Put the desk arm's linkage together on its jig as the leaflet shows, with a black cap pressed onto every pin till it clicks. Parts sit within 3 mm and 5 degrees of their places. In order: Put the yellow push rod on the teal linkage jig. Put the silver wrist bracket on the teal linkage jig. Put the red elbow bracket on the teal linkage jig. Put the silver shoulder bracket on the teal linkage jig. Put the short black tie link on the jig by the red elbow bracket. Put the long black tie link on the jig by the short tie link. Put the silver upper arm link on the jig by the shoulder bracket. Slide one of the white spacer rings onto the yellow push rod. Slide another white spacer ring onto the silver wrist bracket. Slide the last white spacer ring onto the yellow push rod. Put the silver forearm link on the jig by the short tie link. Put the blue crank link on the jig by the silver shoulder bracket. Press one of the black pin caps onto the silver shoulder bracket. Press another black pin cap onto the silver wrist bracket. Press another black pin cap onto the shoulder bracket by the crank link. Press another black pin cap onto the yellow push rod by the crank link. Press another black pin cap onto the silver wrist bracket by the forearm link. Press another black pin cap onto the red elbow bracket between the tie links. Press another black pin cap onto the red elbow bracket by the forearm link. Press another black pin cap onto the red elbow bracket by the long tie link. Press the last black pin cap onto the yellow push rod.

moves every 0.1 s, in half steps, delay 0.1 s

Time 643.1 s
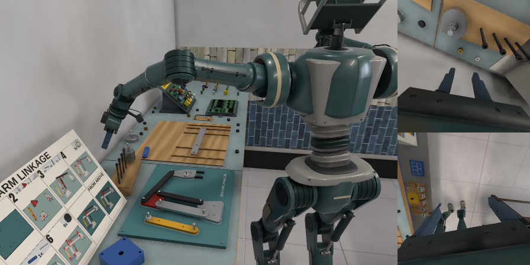C525 R653606640500600501598500519110e704569588 L411632502456589490522500402041e487549465

L477512462494432511500
L481516460494430511500
L481526460493430509500
L485536461492434507500
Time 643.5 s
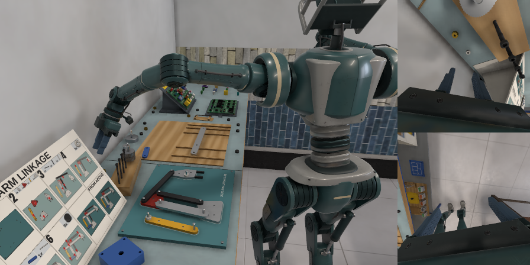C525 R653606640500600501598500519110e704569588 L406635493461585465567500426041e482557475

L489552469494448505500
L493558479495466504500
L497540490496482502500
hold
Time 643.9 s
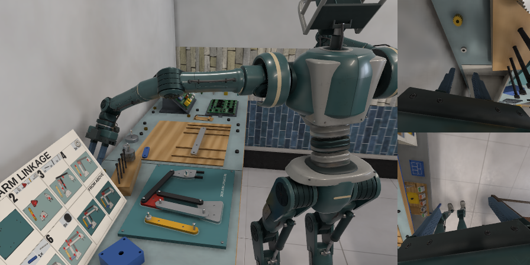C525 R653606640500600501598500519110e704569588 L404646488473582450588500453041e479569484

hold
hold
L497512498500504500500
L495522496500508500500
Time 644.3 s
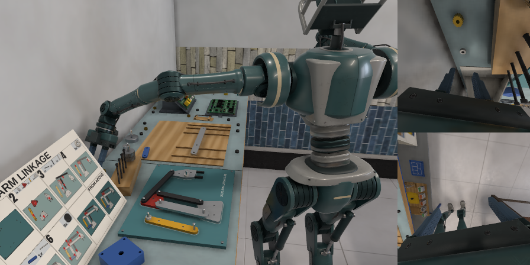C525 R653606640500600501598500519110e704569588 L404646487473582449588500453041e479569484

L497528498500508500500
L497526498500506500500
L497526498
L497526498
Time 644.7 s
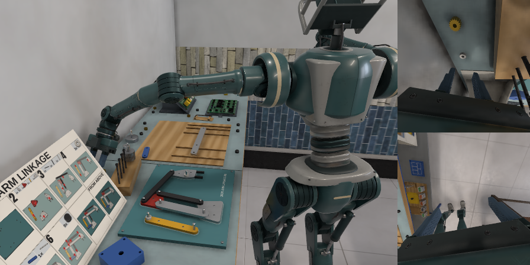C525 R653606640500600501598500519110e704569588 L403652486471582450586500449041e479572486

L497526498
L497526498
L497528498
L498526496
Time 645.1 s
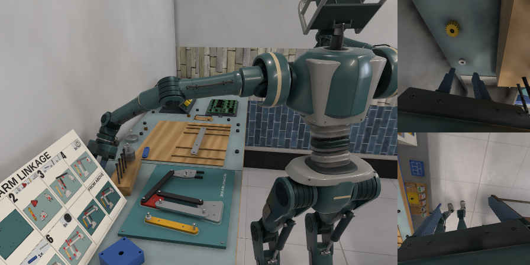C525 R653606640500600501598500519110e704569588 L402658486471582450586500449041e479576489

L498524496
L497522498
L498516499
hold
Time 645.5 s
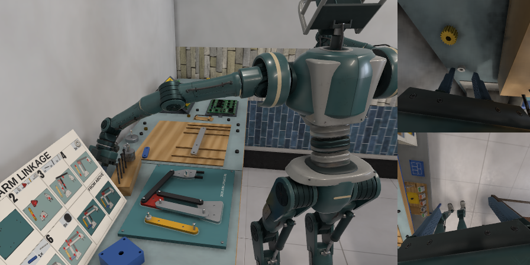C525 R653606640500600501598500519110e704569588 L402663485471582450586500449041e479580491

hold
L500498500502500501468
hold
hold
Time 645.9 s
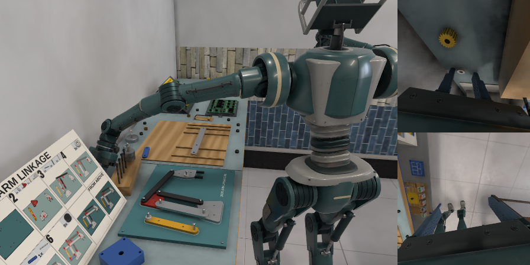C525 R653606640500600501598500519110e704569588 L402663485470582451586500449033e479580490

hold
hold
hold
hold
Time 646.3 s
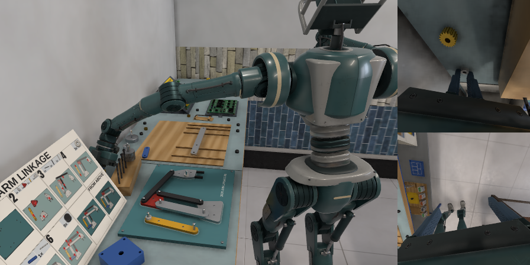C525 R653606640500600501598500519110e704569588 L402663485470582451586500449016e479580490

hold
L502488501
L502476504
L502468504
L503470502
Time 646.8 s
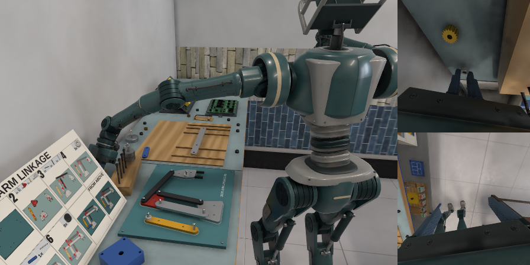C525 R653606640500600501598500519110e704569588 L402659486470582451586500449016e479576488

L503470502
L504470505
L505468504
L503468502500496500500
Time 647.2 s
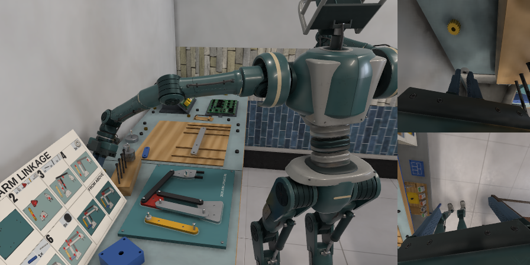C525 R653606640500600501598500519110e704569588 L403653487470582451586501449016e479571485

L503466502498492499500
L505468504498492499500
L503480502500494500500
hold
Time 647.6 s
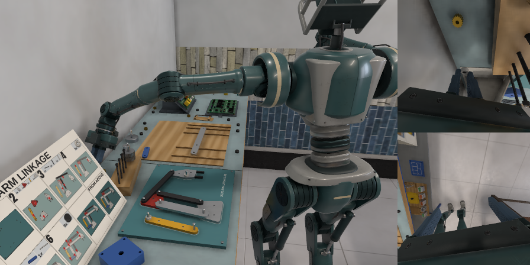C525 R653606640500600501598500519110e704569588 L404646487473582449588500453016e479569484

hold
hold
L503472500
L508442499
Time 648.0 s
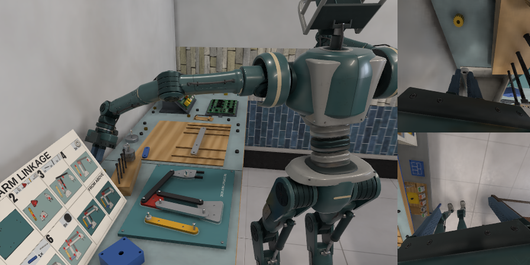C525 R653606640500600501598500519110e704569588 L404644487473582449589500454016e479568483

L520426500
L536430503e517452452
L559448502
L574468502
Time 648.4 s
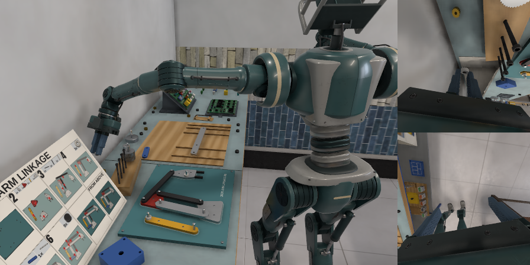C525 R653606640500600501598500519110e704569588 L411630488473582449588501453016e482557473

L572482502
L559492502
L533498500
L510502500
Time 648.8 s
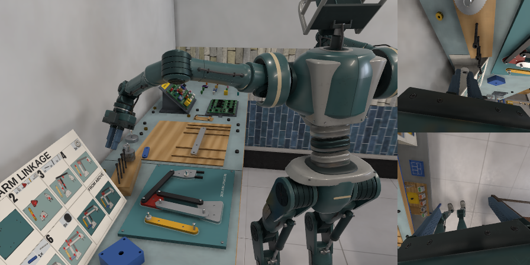C525 R653606640500600501598500519110e704569588 L423627488473582449589501454016e486549467

hold
hold
L500500500 B501499501
B504497505
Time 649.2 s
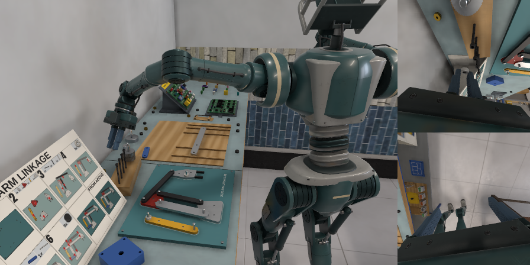C525 R653606640500600501598500519110e704569588 L424628488473582449589500454016e486549468

B509493514
B516487525
B524482536
B530478545
